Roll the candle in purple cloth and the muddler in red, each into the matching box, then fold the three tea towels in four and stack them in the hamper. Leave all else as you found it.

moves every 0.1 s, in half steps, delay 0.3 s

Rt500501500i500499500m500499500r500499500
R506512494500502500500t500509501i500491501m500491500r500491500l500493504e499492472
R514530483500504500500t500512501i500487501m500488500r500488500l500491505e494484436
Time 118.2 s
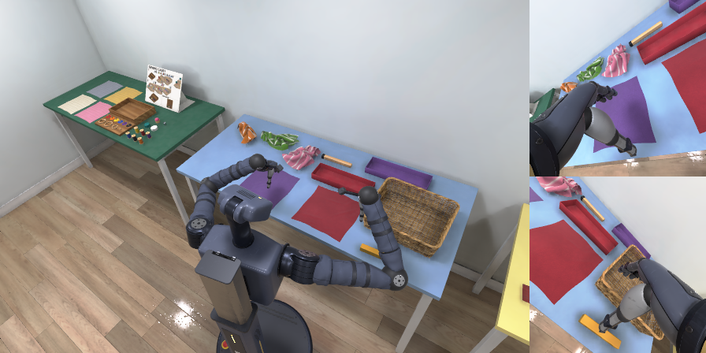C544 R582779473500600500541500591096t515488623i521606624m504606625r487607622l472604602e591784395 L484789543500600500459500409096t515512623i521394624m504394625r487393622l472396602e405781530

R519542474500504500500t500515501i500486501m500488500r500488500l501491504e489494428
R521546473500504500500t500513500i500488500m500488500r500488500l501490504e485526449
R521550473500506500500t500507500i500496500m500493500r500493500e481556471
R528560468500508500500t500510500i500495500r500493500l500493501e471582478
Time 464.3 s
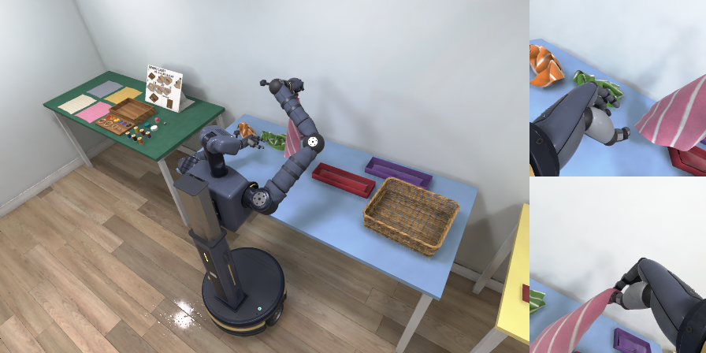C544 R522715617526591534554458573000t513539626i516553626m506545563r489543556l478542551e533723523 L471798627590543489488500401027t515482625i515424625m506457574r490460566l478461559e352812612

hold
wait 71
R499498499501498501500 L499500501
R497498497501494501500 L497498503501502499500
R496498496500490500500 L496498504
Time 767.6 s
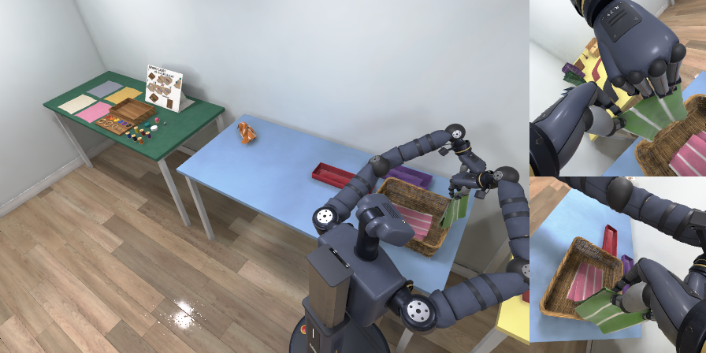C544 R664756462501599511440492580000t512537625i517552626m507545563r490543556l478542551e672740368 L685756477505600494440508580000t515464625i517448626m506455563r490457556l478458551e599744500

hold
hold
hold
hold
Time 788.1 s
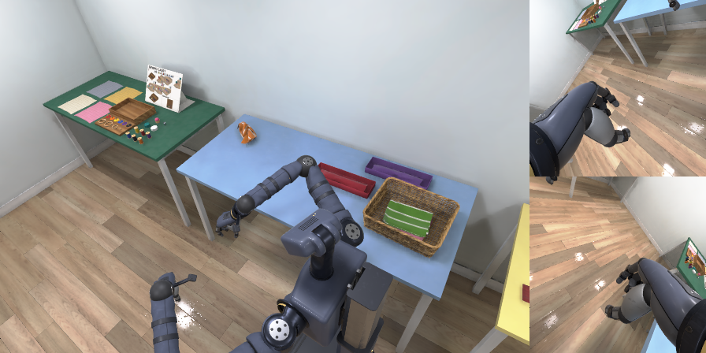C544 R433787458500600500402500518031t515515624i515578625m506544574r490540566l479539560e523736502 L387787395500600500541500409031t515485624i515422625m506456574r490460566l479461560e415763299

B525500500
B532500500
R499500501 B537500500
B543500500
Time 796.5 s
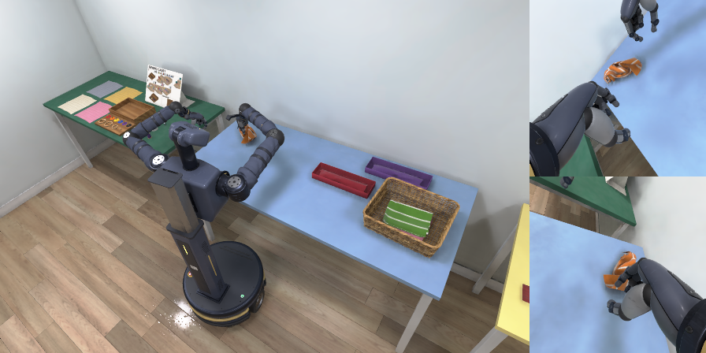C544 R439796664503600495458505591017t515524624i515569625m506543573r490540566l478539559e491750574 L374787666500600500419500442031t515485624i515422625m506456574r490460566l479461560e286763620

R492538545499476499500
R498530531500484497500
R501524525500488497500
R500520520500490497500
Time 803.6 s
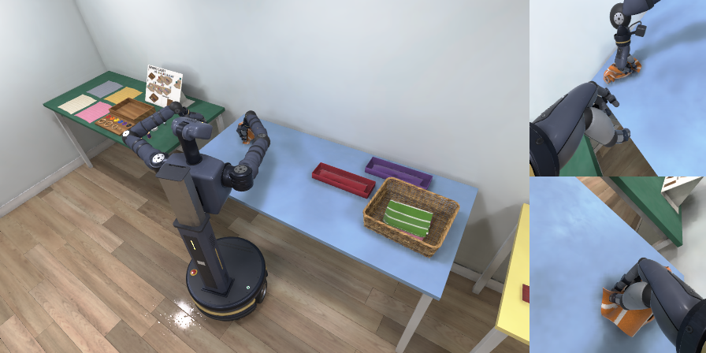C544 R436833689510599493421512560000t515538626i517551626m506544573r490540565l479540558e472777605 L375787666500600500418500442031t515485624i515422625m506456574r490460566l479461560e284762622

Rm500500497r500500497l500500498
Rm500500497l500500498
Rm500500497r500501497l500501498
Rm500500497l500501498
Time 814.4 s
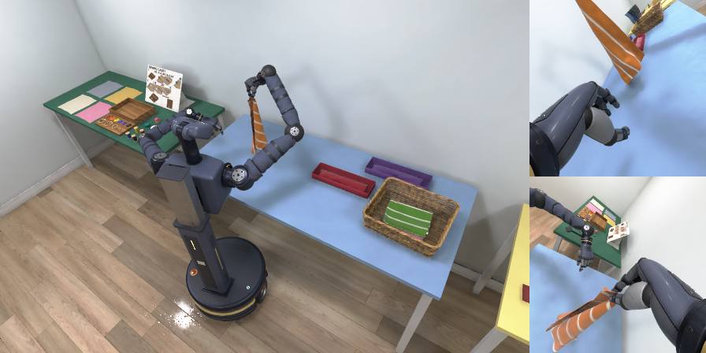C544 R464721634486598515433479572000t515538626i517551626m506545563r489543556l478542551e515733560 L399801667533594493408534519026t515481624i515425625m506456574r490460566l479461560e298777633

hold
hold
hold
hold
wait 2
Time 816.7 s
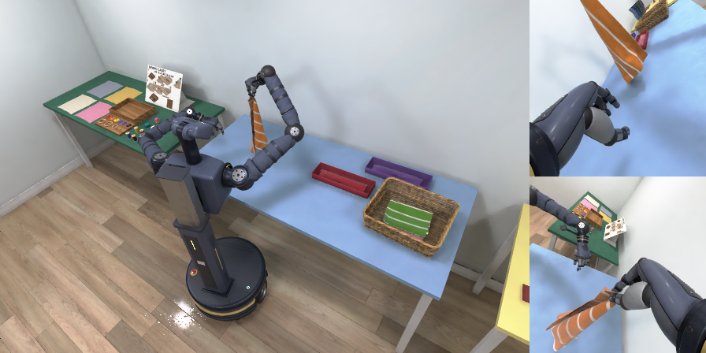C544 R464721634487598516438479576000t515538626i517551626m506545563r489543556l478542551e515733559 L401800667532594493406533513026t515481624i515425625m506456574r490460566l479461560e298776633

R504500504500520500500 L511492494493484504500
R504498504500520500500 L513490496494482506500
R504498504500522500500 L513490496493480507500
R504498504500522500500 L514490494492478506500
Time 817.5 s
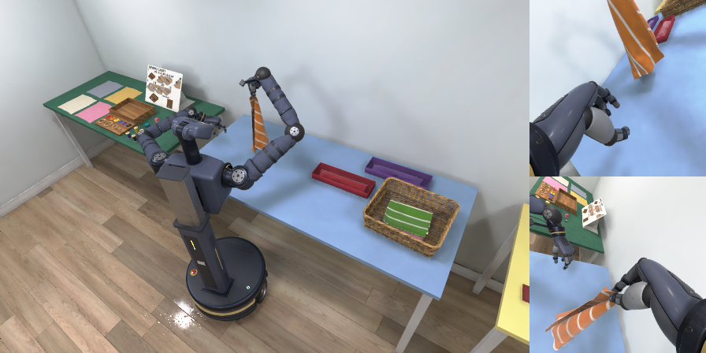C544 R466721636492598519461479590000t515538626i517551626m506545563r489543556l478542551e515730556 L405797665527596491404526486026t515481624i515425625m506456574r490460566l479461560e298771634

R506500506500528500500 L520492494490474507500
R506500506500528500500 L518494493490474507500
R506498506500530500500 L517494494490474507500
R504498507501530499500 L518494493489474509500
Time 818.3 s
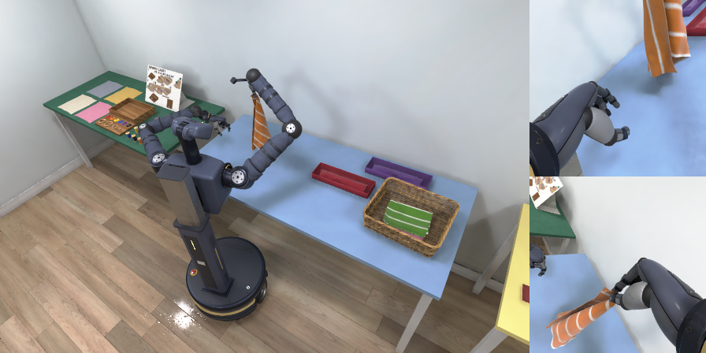C544 R468720639500598521501479598000t515538626i517551626m506545563r489543556l478542551e512723554 L412794662521597485414511449026t515481624i515425625m506456574r490460566l479461560e304762637

R503500506500528500500e480480506 L518500493487474493500e509490503
R506498506500528500500 L518502493489474492500
R504498507500528500500 L520500494490474490500
R504500507500528500500 L520500494490474490500
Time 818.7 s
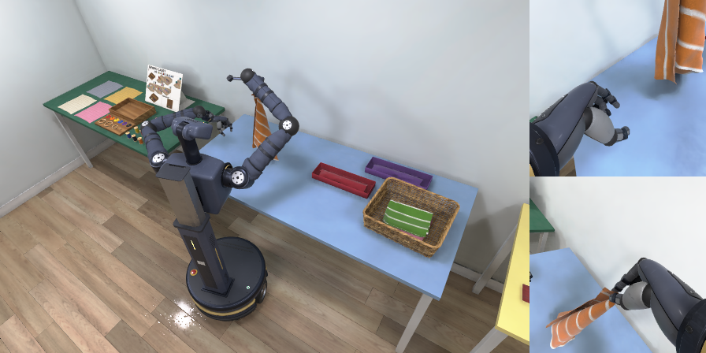C544 R470720640505598520522479595000t515538626i517551626m506545563r489543556l478542551e508719554 L416793660524595482426505432026t515481624i515425625m506456574r490460566l479461560e308760638

R504500507499528499500 L517502494488474489500
R506498506500526497500 L517502494490474490500
R504498504501526499500 L518502495489474492500
R504498504500526500500 L518502495489476492500
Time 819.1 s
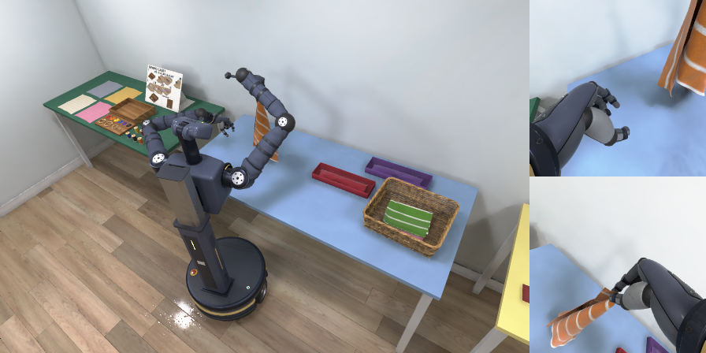C544 R471720641509598519542479588000t515538626i517551626m506545563r489543556l478542551e504715556 L421793659534592479441504419026t515481624i515425625m506456574r490460566l479461560e310759639

R506500506500524500500 L520502494490478490500
R504500507500524500500e476484508 L517502494491478492500
R503500506500522500500 L515502495491478492500
R503498503500522500500 L515502495493480493500
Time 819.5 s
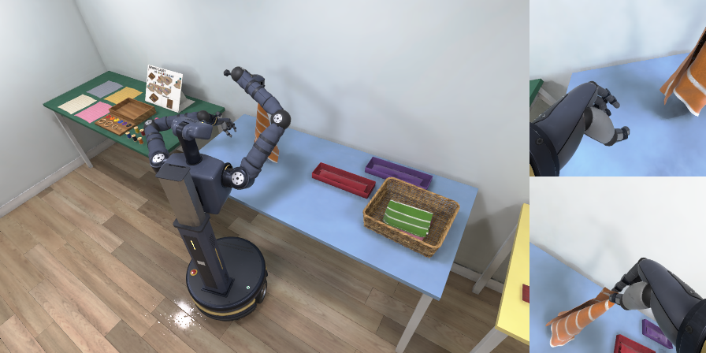C544 R472720642513598517558479578000t515538626i517551626m506545563r489543556l478542551e499712559 L425794657544587479458500409026t515481624i515425625m506456574r490460566l479461560e312760640

R504500504500522500500 L515502495491480495500e519498507
R503500506500520500500 L517502497491482495500e519498507
R504500504499518499500e476486505 L514504497493482493500e517500505
R503500503499516499500 L513504496493484493500
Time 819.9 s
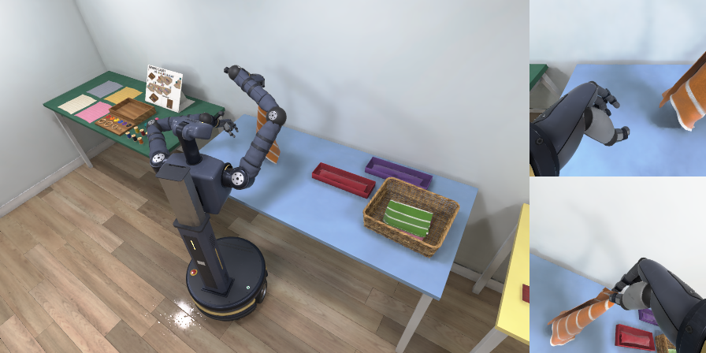C544 R473720643515598514571479567000t515538626i517551626m506545563r489543556l478542551e495710561 L429794657553583481473496404026t515481624i515425625m506456574r490460566l479461560e316761642

R501498501500514500500e476486499 L513502496494486494500
R503498503500514500500 L511502497496488496500
R503498503500512500500e480488500 L510502498496488496500
R501500504500510500500 L507502498496490496500
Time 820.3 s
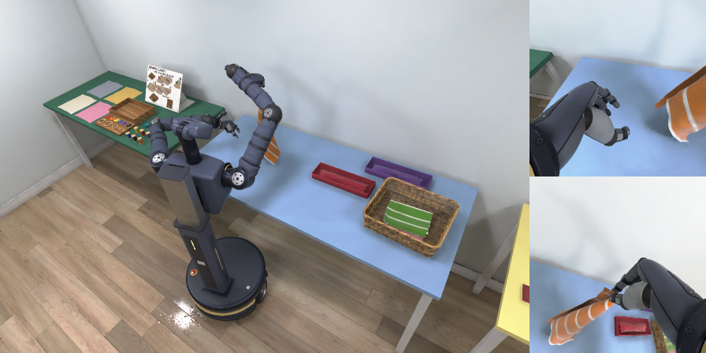C544 R474720644517598511579479557000t515538626i517551626m506545563r489543556l478542551e490707563 L432795656559579484485491402026t515481624i515425625m506456574r490460566l479461560e319761643

R501498501501508499500e484488496 L507502498497492497500
R500500500500506500500e487490496 L506500497499494499500
R500498500500504500500 L504500499499496499500
L501500499499498499500
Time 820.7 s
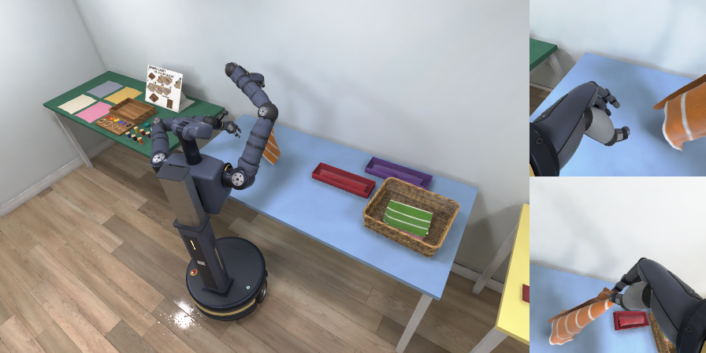C544 R475720645518598510584479550000t515538626i517551626m506545563r489543556l478542551e486705563 L435795655563577486494488401026t515481624i515425625m506456574r490460566l479461560e322762644

R500500500500502500500
hold
hold
hold
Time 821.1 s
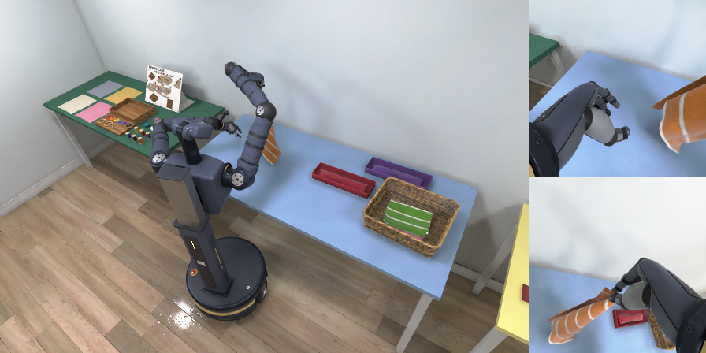C544 R475720645519598509586479547000t515538626i517551626m506545563r489543556l478542551e484703563 L435795655564576487497486401026t515481624i515425625m506456574r490460566l479461560e324762644

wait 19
L503500500t500499500
L511504503500504497500t500495500i500505500
L523508508501508493500
L533514512501510487500
L541516515502512483500t500496499i500504499l500500499
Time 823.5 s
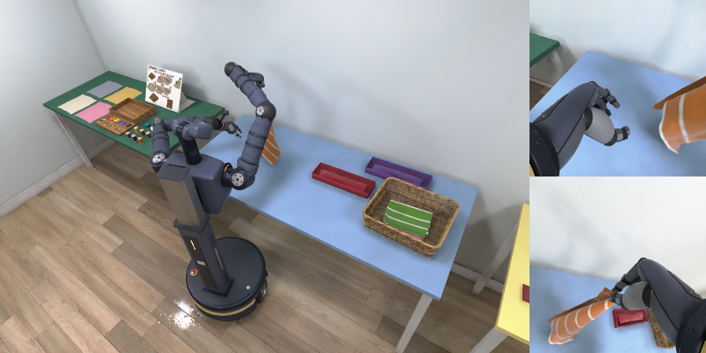C544 R475720645519598509586479546000t515538626i517551626m506545563r489543556l478542551e484703563 L436795655564576487497486401026t515481624i515425625m506456574r490460566l479461560e324762644

L548518516504514482500t500499500i500501500l501500500
L553518517504516482500t500498500i500503500
L550520517504516482500t501494499i501507499m500500497r500500497l500499498e520532502
L546518516502514483500t500501500i500499500m500500501r500500501l500500501e523526502
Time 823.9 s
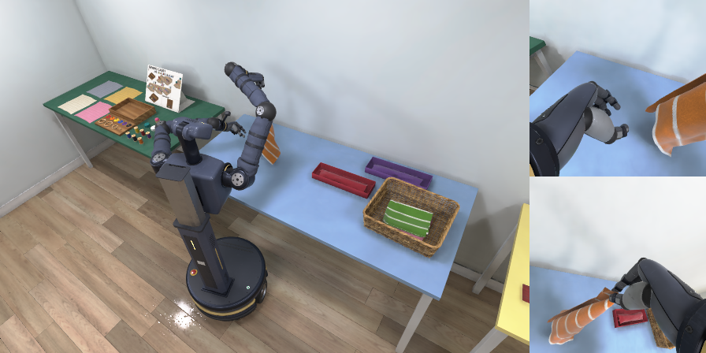C544 R475720645519598509586479546000t515538626i517551626m506545563r489543556l478542551e484703563 L443798657569570483488488401018t515476624i515430625m506456574r490460566l478461559e326767645

L537514513503512486500m500500501r500500501l500500501e516522501
L528510508503508489500i499496501e518518501
L516506504501504493500
hold
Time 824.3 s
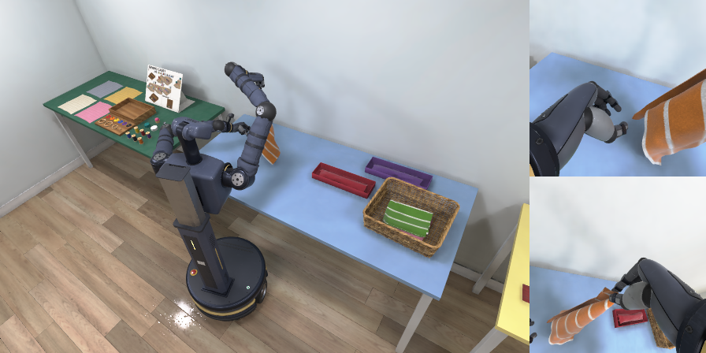C544 R475720645518598509586479546000t515538626i517551626m506545563r489543556l478542551e484704563 L454801661575562476476492403012t516472623i516434625m506456572r490460565l479461558e331773645

hold
hold
hold
hold
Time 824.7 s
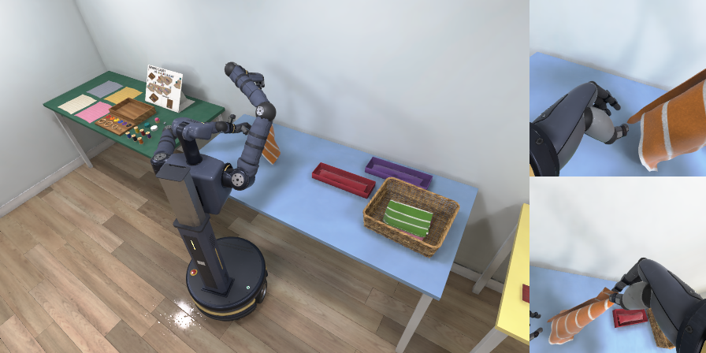C544 R475720645518598509586479546000t515538626i517551626m506545563r489543556l478542551e484704563 L458803662577558473471494404018t515476624i515430626m506456574r490460566l479461560e333776646

L506500497
L513502496
L518504493
L522506491
L525508491
L527508490
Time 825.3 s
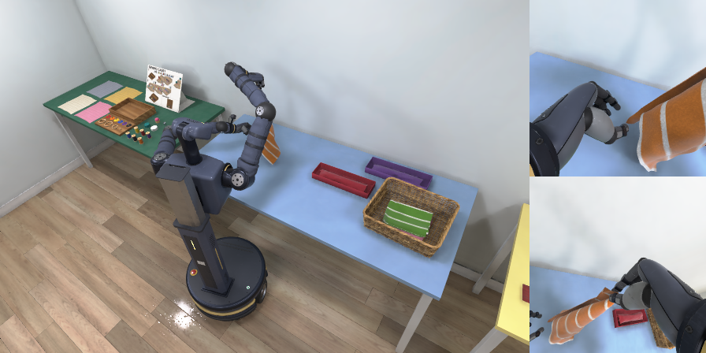C544 R475720645519598509586479546000t515538626i517551626m506545563r489543556l478542551e484704563 L459803661577558474471495404018t515476624i515430626m506456574r490460566l479461560e334776646

L525506491
L524506490
L520504491501500499500
L514504494
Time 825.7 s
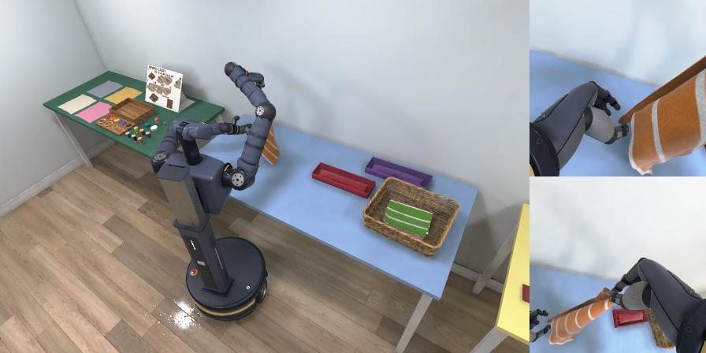C544 R475720645519598509586479546000t515538626i517551626m506545563r489543556l478542551e484704563 L464805659577558474471494404018t515476624i515430626m506456574r490460566l479461560e339778646

L507502498
R500500500
hold
hold
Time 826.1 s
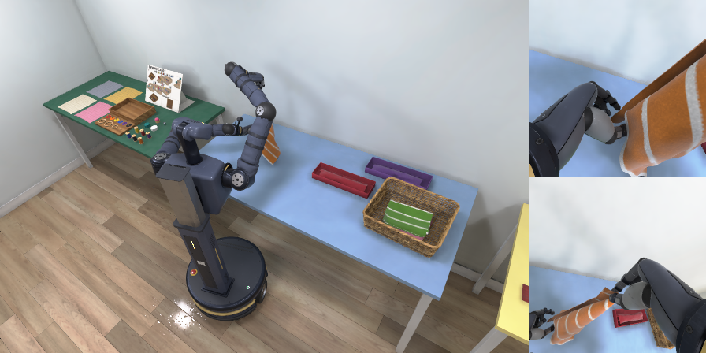C544 R475720645519598509586479546000t515538626i517551626m506545563r489543556l478542551e484704563 L468805658578557474471495404018t515476624i515430626m506456574r490460566l479461560e343780646

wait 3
Lt500496501i500506500
hold
Lt500495500i500506500
Lt500494500i501506500
Lt500495500i501506500
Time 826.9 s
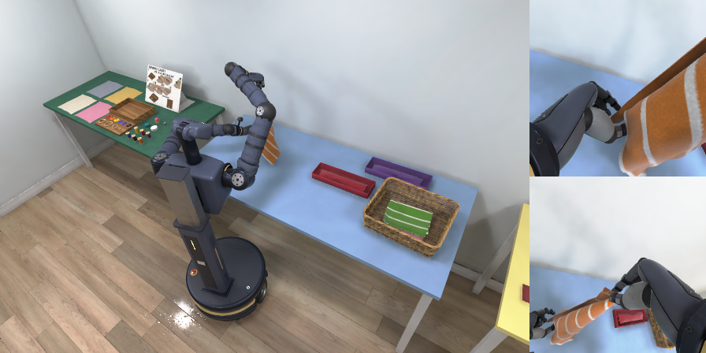C544 R475720645518598509586479546000t515538626i517551626m506545563r489543556l478542551e484704563 L469806658578557474471495404015t515474625i515433626m506456574r490460566l479461560e344780646

Lt500495500i501506500
Lt500495500i500506500
Lt500495500i500506500
Lt500495500i501506500
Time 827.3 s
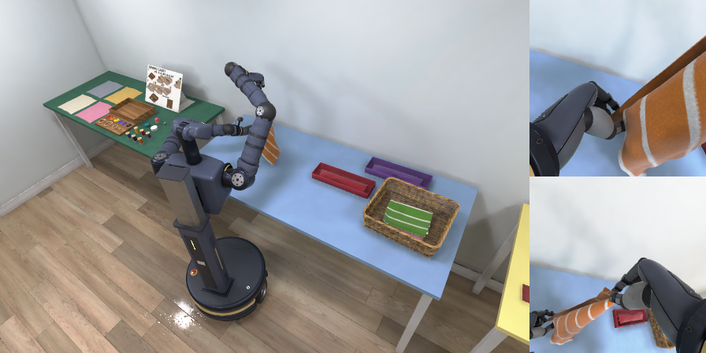C544 R475720645518598509586479546000t515538626i517551626m506545563r489543556l478542551e484704563 L469806658578557474471495404004t515468625i516441626m506456574r490460566l479461560e344780646

Lt500494500i501507499
Lt500494500i501507498
Lt500492499
Lt500494498i501504499
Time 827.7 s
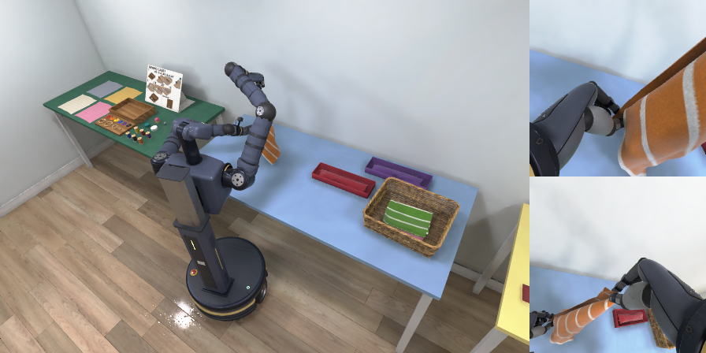C544 R475720645518598509586479546000t515538626i517551626m506545563r489543556l478542551e484704563 L469806658578557474471495404000t515462625i517447626m506456574r490460566l479461560e344780646

Lt500490496i501509497m500500499r500500499l500500499
Lt501486495i502513495m500500497r500500497l500500497
Lt501485495i502514495l501500497
Lm500500497r500500497
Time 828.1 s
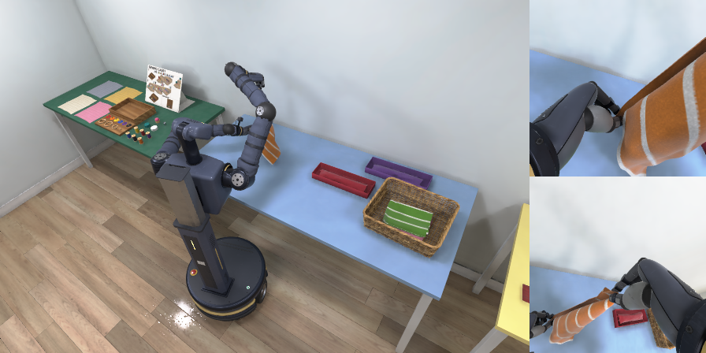C544 R475720645518598509586479546000t515538626i517551626m506545563r489543556l478542551e484704563 L469806658578557474471495404000t515461626i517447626m506456574r490460566l479461560e344780646

Lm500500497r500500497l501499497
Lm500500497
Lm500500497r500500497l500500498
Lm500500497r500500497l500500498
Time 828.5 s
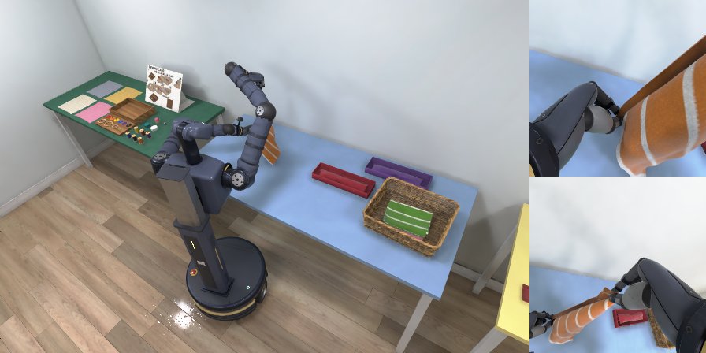C544 R475720645518598509586479546000t515538626i517551626m506545563r489543556l478542551e484704563 L469806658578557474471495404000t514460625i516448626m506456570r490460563l479461557e344780646

Lm500500497l500500498
Lm500500497r500499497l500499498
Lm500500497l500499498
Lm500499498
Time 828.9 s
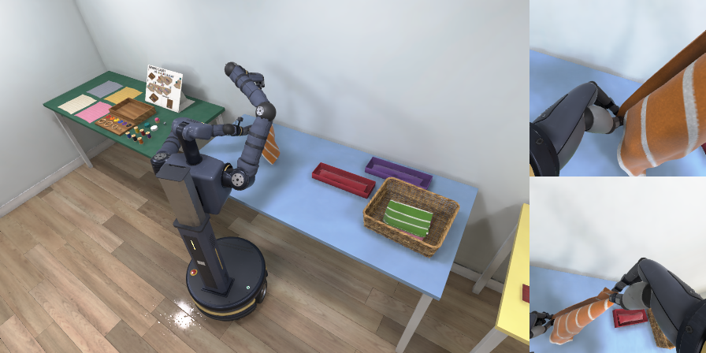C544 R475720645518598509586479546000t515538626i517551626m506545563r489543556l478542551e484704563 L469806658578557474471495404000t514460625i517449626m507456566r490460559l479460553e344780646

Lr500499499l500499499
hold
Lr499498499
hold
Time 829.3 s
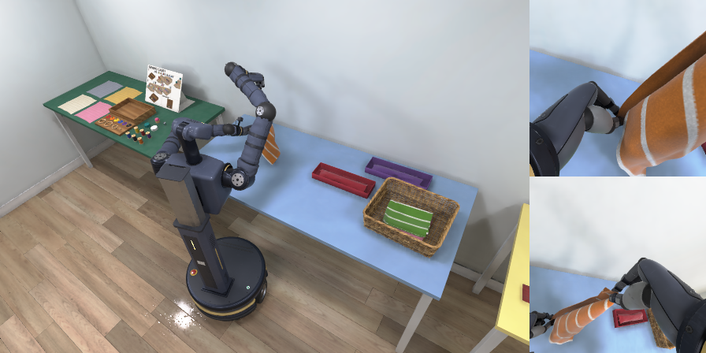C544 R475720645518598509586479546000t515538626i517551626m506545563r489543556l478542551e484704563 L469806658578557474471495404000t513460625i517449625m507456563r490459557l478459551e344780646

hold
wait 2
R500500497500492500500 L493496502
R500500497500484500500 L483492503501500501500
R500498497501480501500 L477488506504500504500e479480502
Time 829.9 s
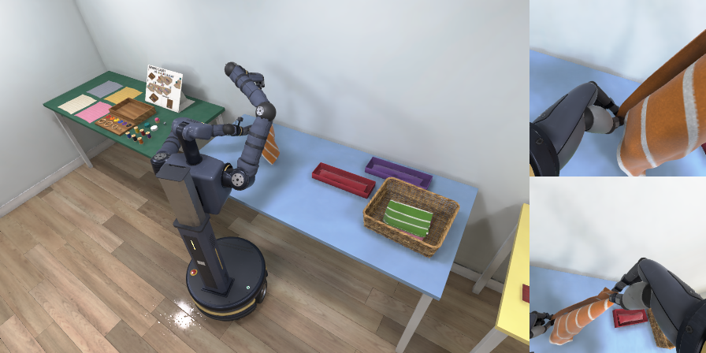C544 R475720645518598509586479546000t515538626i517551626m506545563r489543556l478542551e484704563 L469806658578557474471495404000t513460625i517449625m507455563r490457556l478458551e344780646

R500500497501478501500 L473486508504500504500e476476502
R503502497500476500500 L470482508504500504500
R501500499500472500500 L469482509504500504500
R500500497501470501500 L468478511504500504500
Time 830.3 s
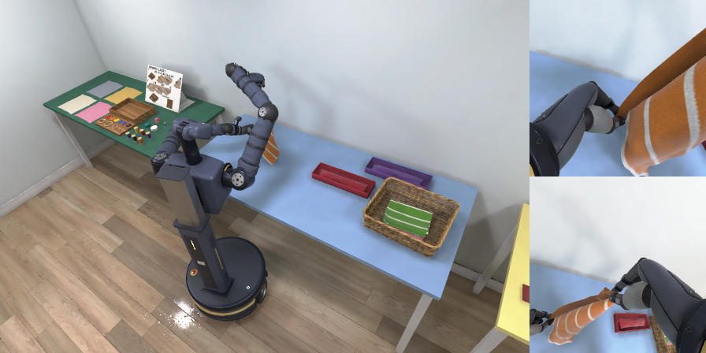C544 R475720645517598511581479554000t515538626i517551626m506545563r489543556l478542551e487704561 L466804658577559475471496404000t513460625i517449625m507455563r490457556l478458551e341778646

R501502496501468501500 L465478511503500506500
R501500496500468500500 L463476509504502507500
R501500496501468499500 L463474509506502508500
R500502497503466500500e532518478 L463472509507502510500
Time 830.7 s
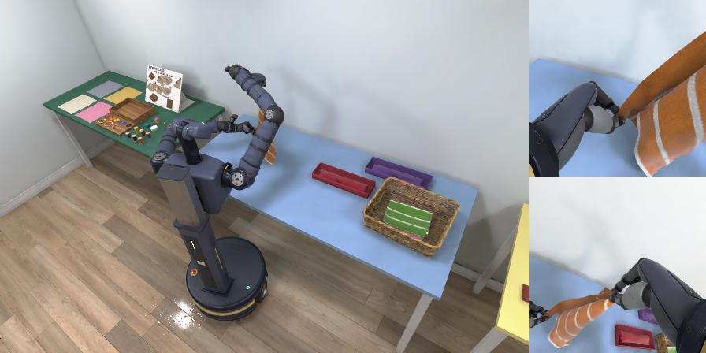C544 R475720645514598515569479569000t515538626i517551626m506545563r489543556l478542551e494707557 L459800661575562477472498404000t513460625i517449625m507455563r490457556l478458551e335774646

R499502496501466501500 L465472508506502511500e472460495
R500500494501466501500 L463472509506502511500
R501502496503466500500 L463470509507502513500
R501502496501466499500 L465470508506502511500
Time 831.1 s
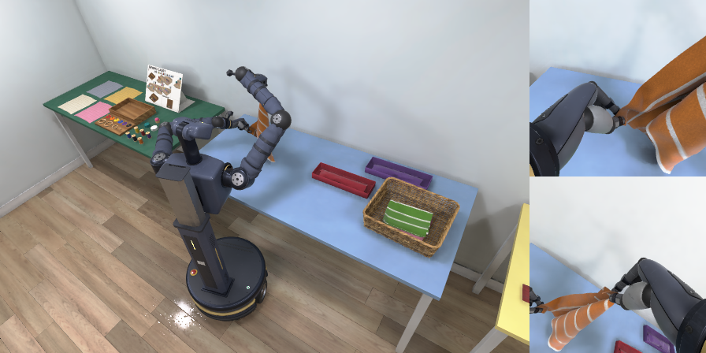C544 R475720644511598519550478584000t514538626i517551626m506545563r489543556l478542551e501711554 L451795663571567479471501404000t513460625i517449625m507455563r490457556l478458551e329768645

R501502496501468499500 L465470508506500511500
R500502494501470501500 L468470508506500511500
R499502496501472501500 L469472506504502510500
R500502497501474499500 L472474506504502510500
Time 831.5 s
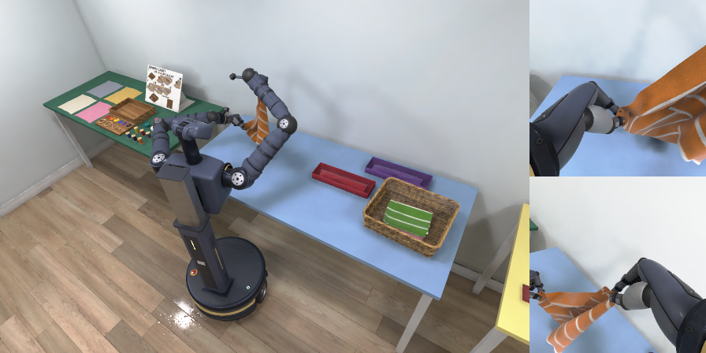C544 R475721643506597522527477594000t514538626i517551626m506545563r489543556l478542551e507716551 L443789665565574481470503405000t513460625i517449625m507455563r490457556l478458551e323761644

R500502497501476499500 L475476506504502510500
R500502497501480501500 L477480506504500507500
R500502497501482501500 L483482503503500506500e491484495
L490490502e493488496
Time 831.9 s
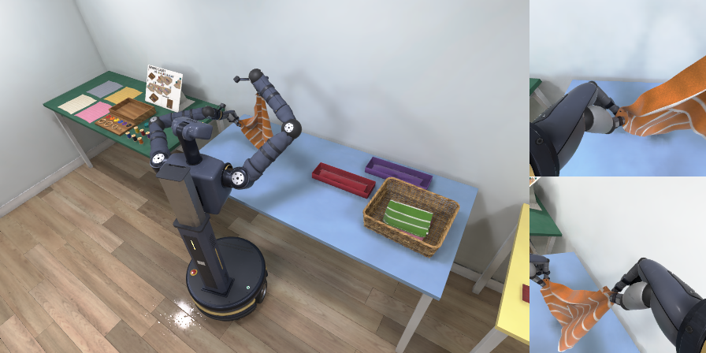C544 R475721643501597524506476597000t514538626i517551626m506545563r489543556l478542551e512721550 L436783666559579484469504405000t513460625i517449625m507455563r490457556l478458551e319756642

Le497490497
hold
L500498500
hold
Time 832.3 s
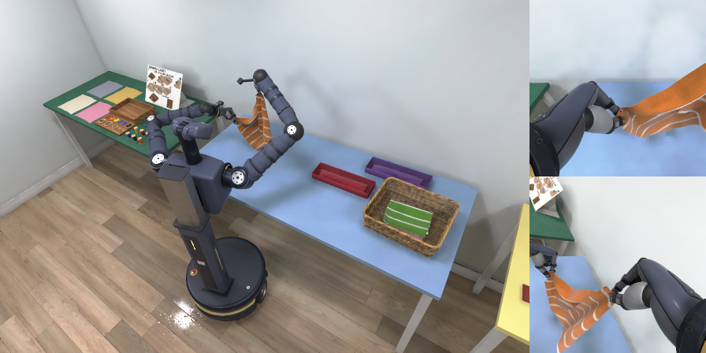C544 R475722642498597525495475597000t514538626i517551626m506545563r489543556l478542551e514724549 L432780667556582486468505405000t513460625i517449625m507455563r490457556l478458551e317753641

hold
hold
hold
hold
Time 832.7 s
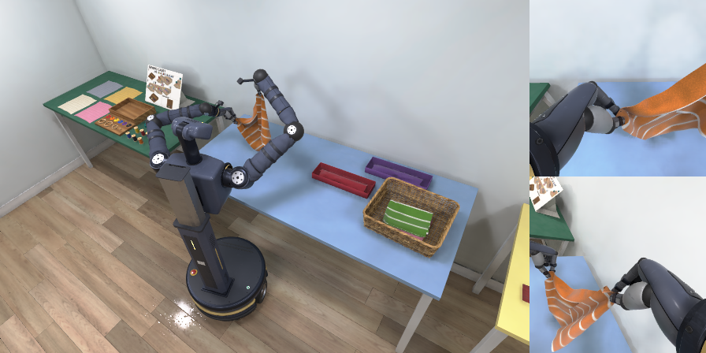C544 R475722642498597525495475597000t514538626i517551626m506545563r489543556l478542551e514724549 L432780668556582485468505405000t513460625i517449625m507455563r490457556l478458551e317752641

hold
hold
hold
hold
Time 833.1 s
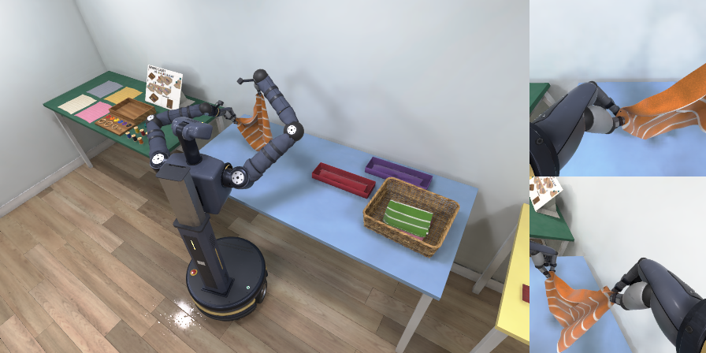C544 R475722642498597525495475597000t514538626i517551626m506545563r489543556l478542551e514724549 L432780668556582485468505405000t513460625i517449625m507455563r490457556l478458551e317752641

hold
hold
hold
hold
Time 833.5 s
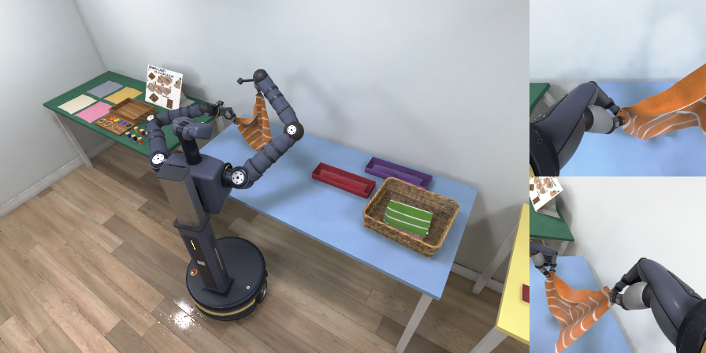C544 R475722642498597525495475597000t514538626i517551626m506545563r489543556l478542551e514724550 L432780668556582485468505405000t513460625i517449625m507455563r490457556l478458551e317752641

hold
hold
hold
hold
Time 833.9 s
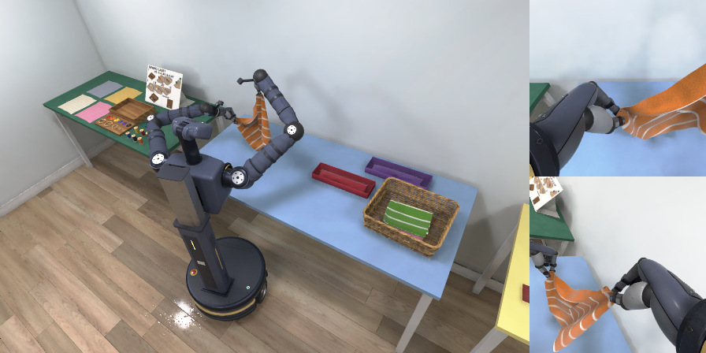C544 R475722642498597525495475597000t514538626i517551626m506545563r489543556l478542551e514724550 L432780668556582485468505405000t513460625i517449625m507455563r490457556l478458551e317752641

hold
hold
hold
hold
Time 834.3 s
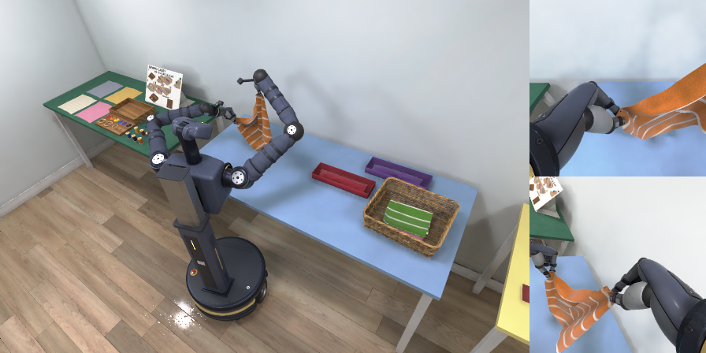C544 R475722642498597525495475597000t514538626i517551626m506545563r489543556l478542551e514724550 L432780668556582485468505405000t513460625i517449625m507455563r490457556l478458551e317752641

hold
hold
hold
hold
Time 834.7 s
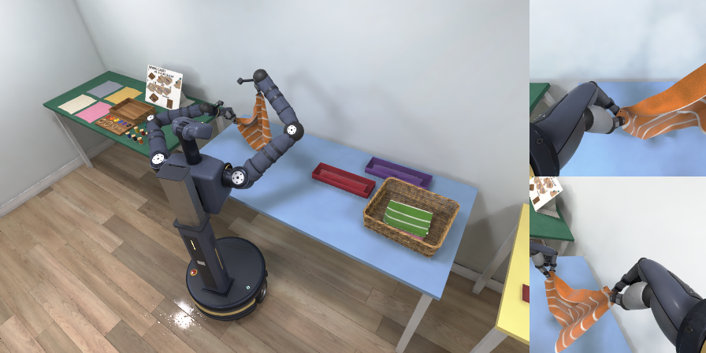C544 R475722642498597525495475597000t514538626i517551626m506545563r489543556l478542551e514724550 L432780668556582485468505405000t513460625i517449625m507455563r490457556l478458551e317752641

R501500499500494500500 L494494500501500501500
R501500499500488500500 L487488502503500503500
R501502499500482500500e504506499 L482482502503500506500
R501504499500480500500 L480480500503500506500
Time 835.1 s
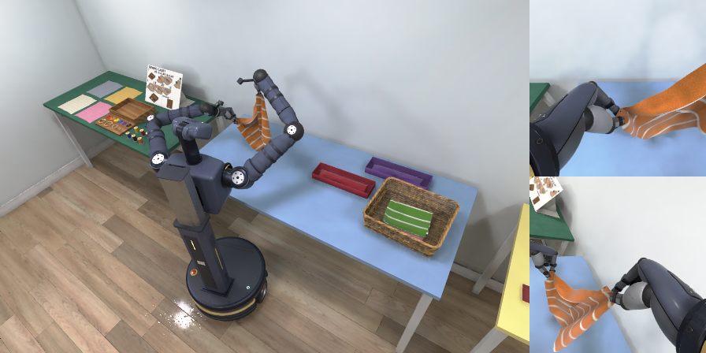C544 R475722642498597525494475597000t514538626i517551626m506545563r489543556l478542551e514724549 L432780668556582485468505405000t513460625i517449625m507455563r490457556l478458551e317752641

R501506499500478500500 L476478502504500507500
R501508499500474500500 L473474502503502508500
R501512499500472500500 L472472501504502510500
R503514497501472501500 L469472501504500510500
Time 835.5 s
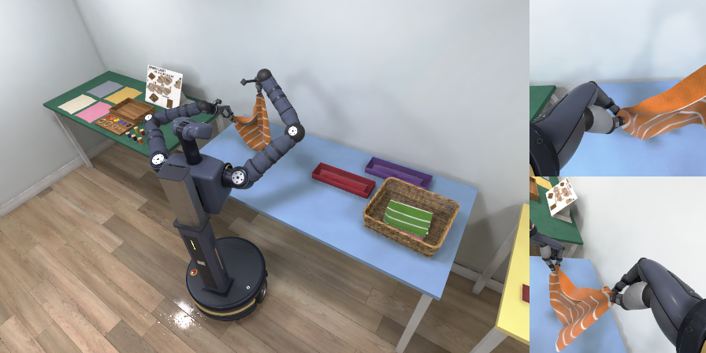C544 R475722642495597524481475595000t514538626i517551626m506545563r489543556l478542551e515726549 L428776668553584488468506405000t513460625i517449625m507455563r490457556l478458551e315750640

R503516497501470501500 L469470501504500510500
R501518499500468500500 L467470499504500510500
R501520499500466500500 L466470501506500511500
R501522499500466500500 L463470501506500511500
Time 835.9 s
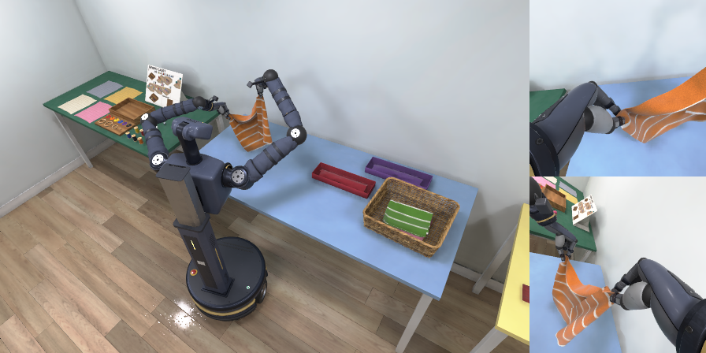C544 R475725641490597523462475589000t513538626i517551626m506545563r489543556l478542551e517730551 L421770669547588490467507406000t513460625i517449625m507455563r490457556l478458551e312747638

R503524497500468500500e504520513 L463468501506500511500
R503526497501468501500e504518510 L465468499506500511500
R503528497503466503500 L465470499507500510500
R503532497503468503500 L466470498507500510500
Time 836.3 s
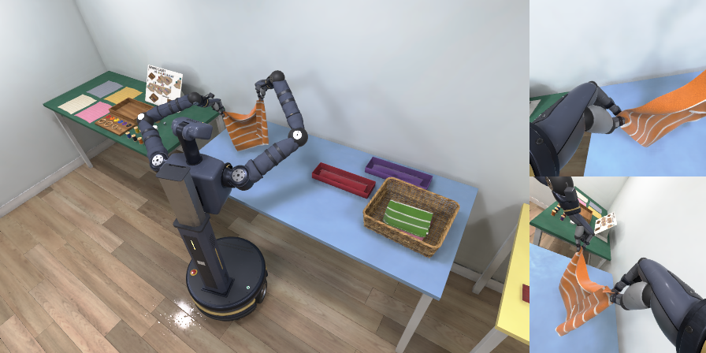C544 R475730641485597520441475577000t513538626i517551626m506545563r489543556l478542551e519736554 L414764669540592494467508406000t513460625i517449625m507455563r490457556l478458551e309744636

R501536499500470503500 L467472496507498513500
R501538499500470503500 L467474496507498513500
R500538497501472501500 L469476495506498511500
R500538497501474501500 L470476496506500508500e488484486
